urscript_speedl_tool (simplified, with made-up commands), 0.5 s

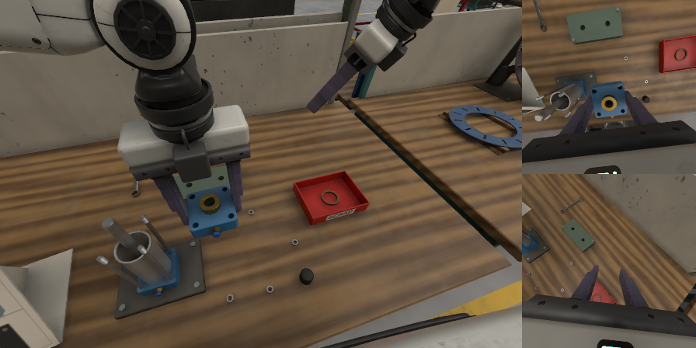R 126 234 426, -42 87 27, 55 0 83, 50. L -80 298 193, 0 100 1, 96 -1 29, 72. Base. Camera 492, 0 74 67, 100 0 0

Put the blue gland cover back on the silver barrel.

right: speedl(in_tool([0.000, 0.000, 0.000, 0.00, 0.00, 0.00]), a=5)
right: rq_move(156)
left: speedl(in_tool([-0.009, -0.220, -0.124, 0.00, 0.00, 0.00]), a=5)
left: rq_move(145)
set_base([0.000, 0.000, 0.000])
